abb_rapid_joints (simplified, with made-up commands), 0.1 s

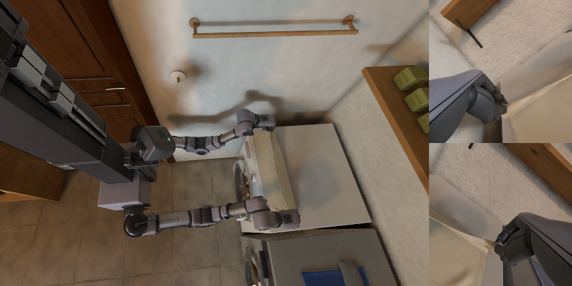R joints 67 -2 74 -3 -77 1, 767 -253 927, 44 0 -90, 90 -1 44, 0, tips 17 45 121, 21 57 125, 5 46 125, -11 47 120, -28 49 109. L joints 68 -7 71 -6 -76 2, 773 211 932, 44 -1 -90, -90 1 -44, 0, tips 14 -39 123, 21 -50 125, 5 -48 124, -11 -47 122, -28 -49 110. Torso joints 203. Base. Camera 350 -278 1896, 8 41 -91, 99 -11 4
T_ROB_R: MoveAbsJ [66.6,-2.4,74.0,-2.8,-77.3,1.1], v10, fine, tool0;
T_ROB_R: g_MoveTo 0.0;
T_ROB_R: Set_thumb [17.0,45.3,121.1];
T_ROB_R: Set_index [21.3,57.0,125.1];
T_ROB_R: Set_middle [5.0,46.2,125.2];
T_ROB_R: Set_ring [-10.8,47.3,119.7];
T_ROB_R: Set_little [-28.4,48.7,109.3];
T_ROB_L: MoveAbsJ [67.9,-6.9,71.2,-6.2,-76.0,2.1], v10, fine, tool0;
T_ROB_L: g_MoveTo 0.0;
T_ROB_L: Set_thumb [14.3,-39.5,122.9];
T_ROB_L: Set_index [20.6,-49.5,125.4];
T_ROB_L: Set_middle [5.0,-47.6,124.4];
T_ROB_L: Set_ring [-10.7,-46.6,122.0];
T_ROB_L: Set_little [-28.4,-48.5,109.7];
Set_torso [202.5];
Set_base [0.0,0.0,0.0];

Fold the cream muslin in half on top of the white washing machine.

T_ROB_R: MoveAbsJ [66.4,-2.4,74.4,-2.8,-77.5,1.1], v20, fine, tool0;
T_ROB_R: Set_thumb [20.0,75.1,103.1];
T_ROB_R: Set_index [19.3,36.0,115.7];
T_ROB_R: Set_middle [5.0,34.9,118.3];
T_ROB_R: Set_ring [-10.8,46.3,119.7];
T_ROB_R: Set_little [-28.0,48.8,109.3];
T_ROB_L: MoveAbsJ [67.6,-6.9,71.8,-6.3,-76.2,2.1], v30, fine, tool0;
T_ROB_L: Set_thumb [20.3,-75.0,102.8];
T_ROB_L: Set_index [18.6,-25.1,112.2];
T_ROB_L: Set_middle [5.0,-37.7,118.9];
T_ROB_L: Set_ring [-10.3,-46.6,122.0];
Set_base [0.0,-0.1,0.0];
